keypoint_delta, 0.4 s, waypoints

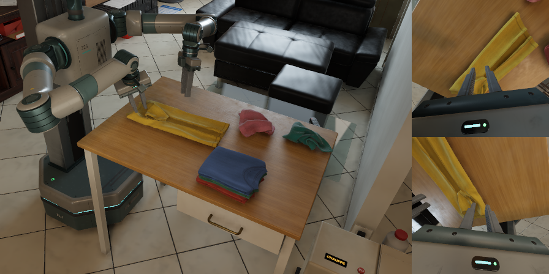R -204 851 1251, 11 94 33, -87 25 -43, 29. L -25 854 1391, -6 98 -18, 46 -13 -88, 30. Base. Camera 1728, 5 62 78, 100 -7 0

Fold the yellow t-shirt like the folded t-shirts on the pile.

R490508515510506477497493523 L437510542500498495472493473
